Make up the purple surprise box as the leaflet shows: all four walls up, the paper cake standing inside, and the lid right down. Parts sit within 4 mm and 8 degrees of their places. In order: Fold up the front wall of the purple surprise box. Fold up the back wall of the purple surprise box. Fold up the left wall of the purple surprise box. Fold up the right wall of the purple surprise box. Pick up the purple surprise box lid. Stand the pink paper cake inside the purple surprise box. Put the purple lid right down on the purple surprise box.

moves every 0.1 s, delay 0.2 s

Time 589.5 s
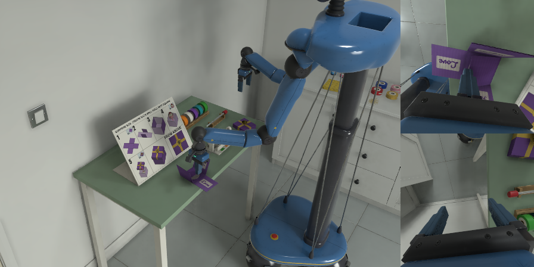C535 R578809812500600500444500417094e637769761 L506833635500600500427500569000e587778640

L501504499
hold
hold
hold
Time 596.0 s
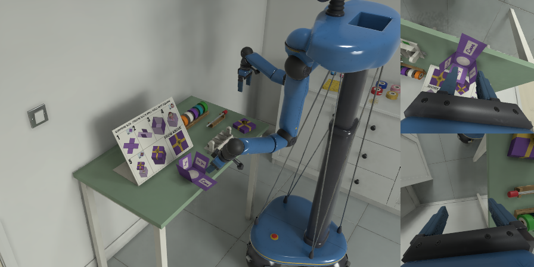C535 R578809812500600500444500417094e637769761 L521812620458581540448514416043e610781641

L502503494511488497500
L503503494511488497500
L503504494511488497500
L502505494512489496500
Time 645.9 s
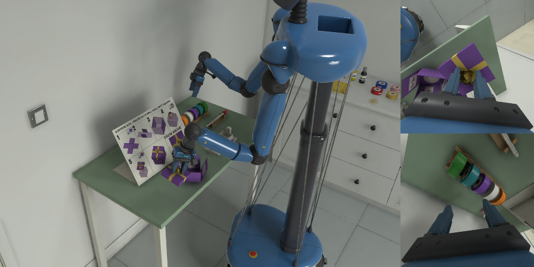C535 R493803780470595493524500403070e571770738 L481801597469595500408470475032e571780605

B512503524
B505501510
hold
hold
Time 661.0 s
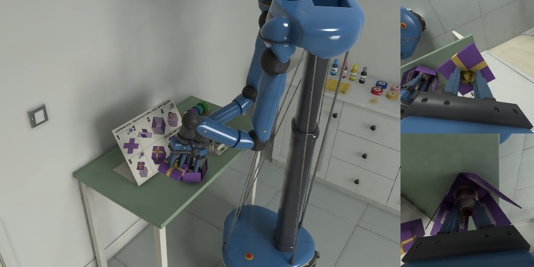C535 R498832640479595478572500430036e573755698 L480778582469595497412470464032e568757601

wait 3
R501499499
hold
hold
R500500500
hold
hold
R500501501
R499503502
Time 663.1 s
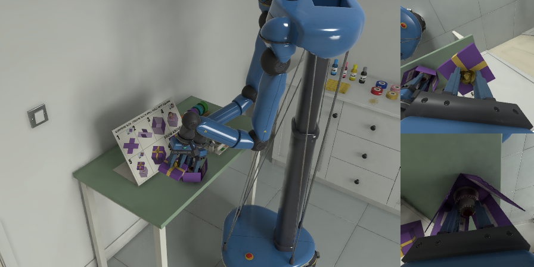C535 R498833640479595478572500430042e572755698 L480778582469595497412470464032e568757601

hold
R500495500 L499501501500501500500
R500490501 L499502503500502499500
R500488501499500501500 L499503504500503499500
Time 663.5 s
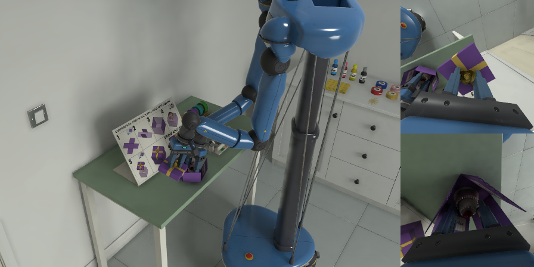C535 R498833640479595478572500430050e572755698 L480778582469595497411470464032e568757601

R500487501 L498504505500504499500
R501486501 L499504506501506498500
R502485500 L499504508501507497500
R502484500499500501500 L499506510501508497500
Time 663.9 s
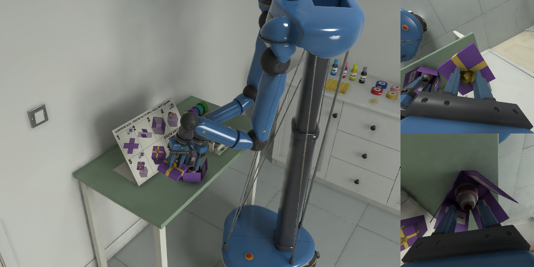C535 R498827640478595477572500430050e574755699 L479780584471596499409472469032e568757601

R502483501498500503505 L500507511501508497500
R502481503497500503500 L500507512500509497500
R503478504496500504503 L500508513500510497500
R504481505495500504500 L500508515501511496500
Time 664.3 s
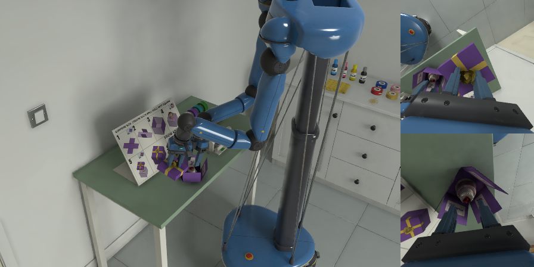C535 R499820641475594475572501430050e577756701 L479782589476597503405477480032e566756601

R506485506495500504500 L500508516501511496500
R508492507496500504503 L500508517501512496500
R511498508496500504506 L501509517501512495500
R515500512496500504500 L501509517501512495500
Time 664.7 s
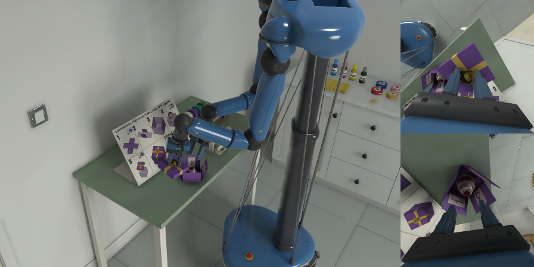C535 R501812643470590469572500430053e583757706 L479786595482598507402483496032e564756601

R517500516495500504503 L501510518501512496500
R519501517495500505500 L502510519501513496500
R521501517496500505500 L503510520501513496500
R521501516496500504500 L503509520502513496500
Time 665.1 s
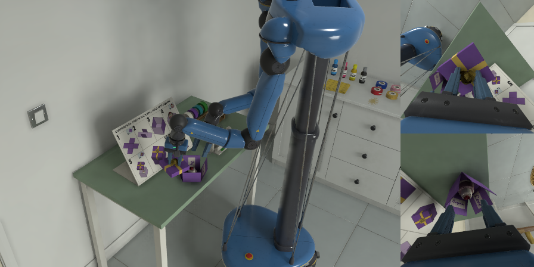C535 R507812649464586463572500430062e594757713 L479791603491599511402490515032e561756602

R519501515495500504505 L503509520502513496500
R516501513495500504500 L502507521501512496500
R513502510496500504504 L503506522501512497500
R508505505495500505500 L504505522501512497500
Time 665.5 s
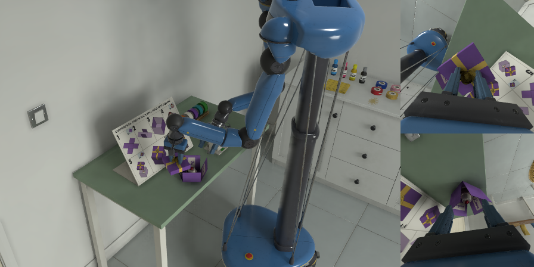C535 R516813656459580457572500430067e607755721 L481795612500599514406495534032e559755603

R504508501494500506503 L505505521501512496500
R502513499494500506500 L505506518502511497500
R501516499494500506500 L505508516502510497500
R500515499494500506500 L505509513501510497500
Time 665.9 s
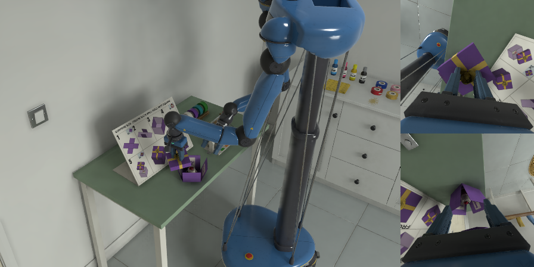C535 R519816657452573451572500430074e614753724 L483798622508599514414500551032e556755605

R499514499495500505500 L505509511501509498500
R496512497497500503500 L505509509502508498500
R493510494498500502505 L506510507502507499500
R492509492 L505512506502505499500
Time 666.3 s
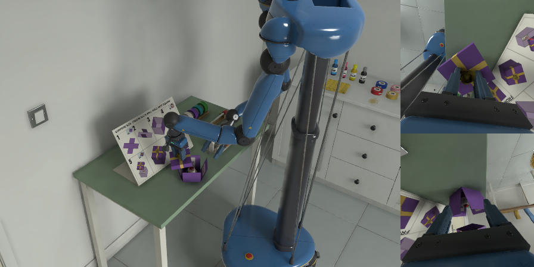C535 R519822657447565446572500430074e615753724 L485802627514598515422501563032e555754607

R492508491499500501500 L504512505502504499500
R492505491498500501500 L503509503502504500500
R494504493499500501497 L503507501
R497502496 L502503500500501500500
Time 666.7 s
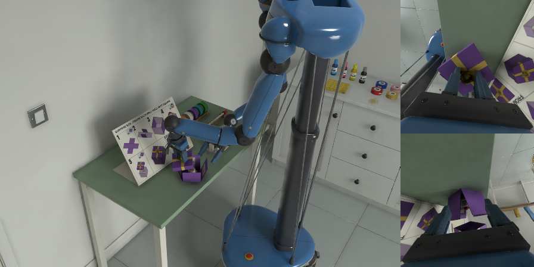C535 R515826653446563444572500430079e610754722 L487807630517597516428501569032e556754607

hold
hold
L500500500
hold
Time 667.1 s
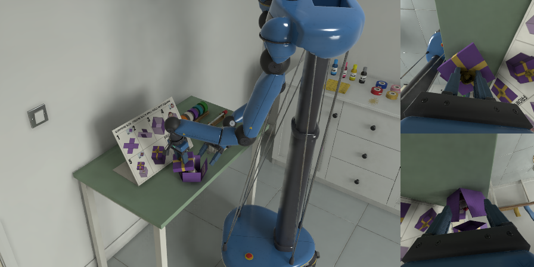C535 R514827652445562444572500430076e608755721 L487808630517597516429500570032e556755607

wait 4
L501499499
hold
hold
hold
R499500499 L501502501
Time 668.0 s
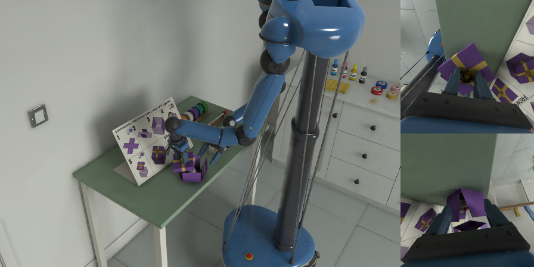C535 R514827652445562444572500430076e608755721 L488808630517597516429500570032e557755607

R498500498 L502505501
R497501498 L502507501
R497502498 L502509501
R497501499 L503509501
R497500499 L503507501
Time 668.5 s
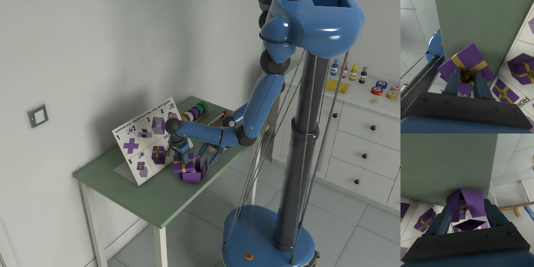C535 R513827651445562444572500430076e607755721 L488810630517597516429501570032e557755607

R498501498 L503505502
R498501498 L503504503
R497501497 L503502504
R496500497 L503501505
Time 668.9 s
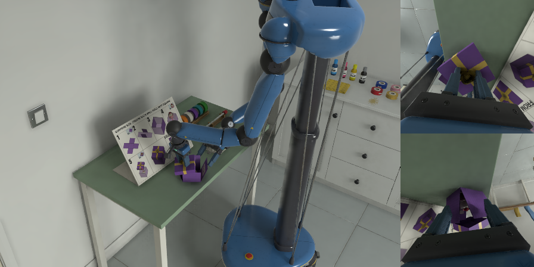C535 R512828650445562444572500430076e606755720 L489813630517597516429500570032e558755607

R496500497 L504500506500500501500
R496500497 L505499507499500501500
R496499497 L505498507499500501500
R496499497 L505497508499500501500
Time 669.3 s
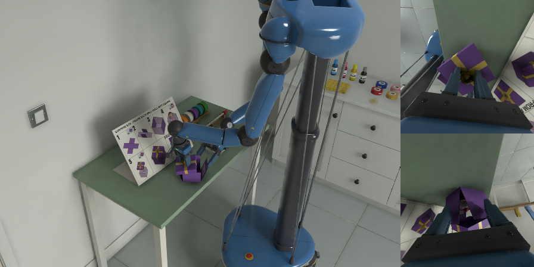C535 R510828649445562444572500430076e604756719 L491814633516597516429500570032e560755607

R495500497 L504497508499500501500
R495500496 L504498507499500501500
R496500496 L504499506499500501500
R496500497 L505499506499500501500
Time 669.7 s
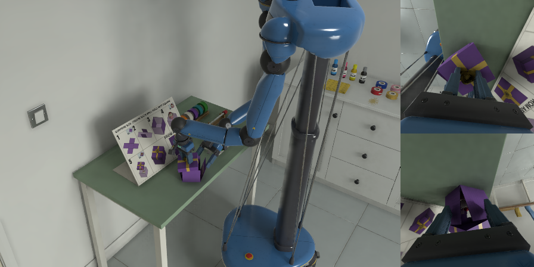C535 R508828648445562444572500430076e602756718 L493813636515598514429500570032e562756607

R496500498 L505500505499500501500
R497500499 L504500504499500501500
R498499499 L503499504
R499499499 L502499503
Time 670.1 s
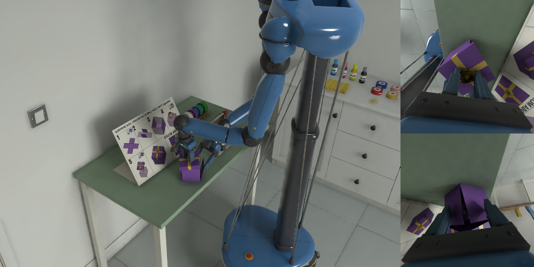C535 R506828646445562444572500430076e600756717 L495813638513598513429500570032e564756607

hold
hold
hold
R499500499
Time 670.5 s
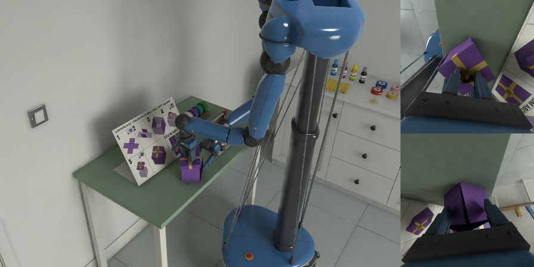C535 R506828646445562444572500430076e600756716 L496813640513598512429500570032e565756608

R498500499
R497500499
R496500500
R496499500
R496499500
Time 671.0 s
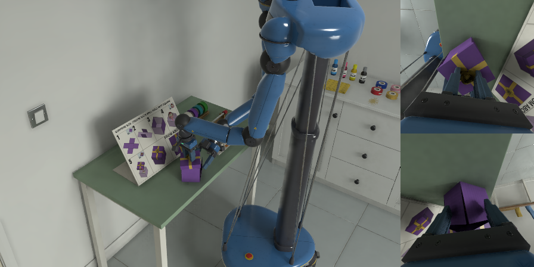C535 R505828646445562444572500430076e599757716 L496813640513598512429500570032e564756608

hold
R498500500
hold
hold
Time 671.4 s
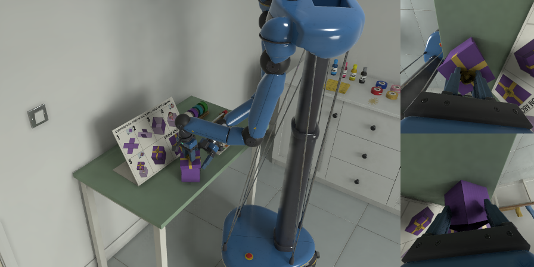C535 R504828646445562444572500430076e598757715 L496813640513598512429500570032e564756608

hold
L500500500499501501500
L501500499
R500500500 L501501499499501502500
